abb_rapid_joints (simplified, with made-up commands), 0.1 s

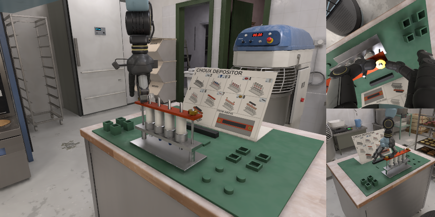R joints -23 52 4 116 -12 9 -11, 568 259 1086, 3 4 -100, 66 75 5, 22, tips 0 -24 157, 30 104 172, 0 22 159, -30 108 170. Torso joints 894. Camera -15 -260 1277, 78 56 -28, 58 -82 -2
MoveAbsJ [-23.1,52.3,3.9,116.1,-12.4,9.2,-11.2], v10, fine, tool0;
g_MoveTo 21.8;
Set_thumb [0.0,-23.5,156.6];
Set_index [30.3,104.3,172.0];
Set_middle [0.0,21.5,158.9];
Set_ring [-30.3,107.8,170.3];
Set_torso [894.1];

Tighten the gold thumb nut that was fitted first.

MoveAbsJ [-23.8,52.3,3.3,116.2,-10.5,9.0,-9.0], v30, fine, tool0;
g_MoveTo 6.8;
Set_thumb [0.0,-6.9,148.2];
Set_index [30.3,100.2,173.8];
Set_middle [0.0,-6.3,143.0];
Set_ring [-30.3,104.0,172.2];
